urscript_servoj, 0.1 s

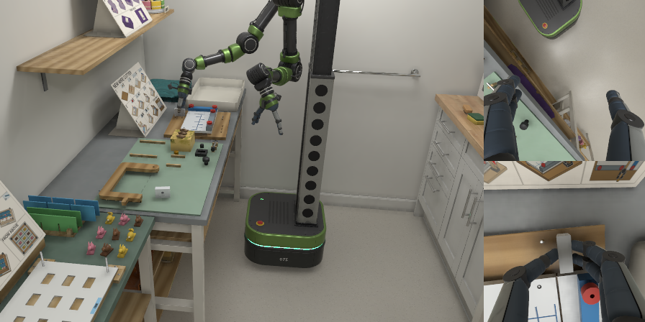R joints -25 29 49 34 -58 95, 623 63 59, 21 -7 -97, 3 -100 8, 13, tips 0 -15 143, 12 16 146, -12 16 146. L joints 65 -18 125 -38 -98 -113, 137 488 168, 0 -6 -100, -78 62 -4, 126, tips 0 75 145, 12 -74 147, -12 -74 147. Torso joints 815. Base. Camera 119 2347 949, 6 -89 -46, -100 -8 3
servoj([-0.4300, 0.5132, 0.8518, 0.5956, -1.0067, 1.6564]) # right
rq_move(228) # right
set_thumb([0.000, -0.015, 0.143]) # right
set_index([0.012, 0.016, 0.146]) # right
set_middle([-0.012, 0.016, 0.146]) # right
servoj([1.1307, -0.3078, 2.1797, -0.6583, -1.7046, -1.9672]) # left
rq_move(0) # left
set_thumb([0.000, 0.075, 0.145]) # left
set_index([0.012, -0.074, 0.147]) # left
set_middle([-0.012, -0.074, 0.147]) # left
set_torso([0.815])
set_base([0.000, 0.000, 0.0000])

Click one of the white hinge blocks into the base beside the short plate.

servoj([-0.4276, 0.5129, 0.8565, 0.5972, -1.0090, 1.6538]) # right
rq_move(254) # right
set_thumb([0.000, -0.006, 0.140]) # right
set_index([0.012, 0.009, 0.143]) # right
set_middle([-0.012, 0.009, 0.143]) # right
servoj([1.1313, -0.3097, 2.1791, -0.6575, -1.7020, -1.9660]) # left
set_base([0.000, 0.000, -0.0004])
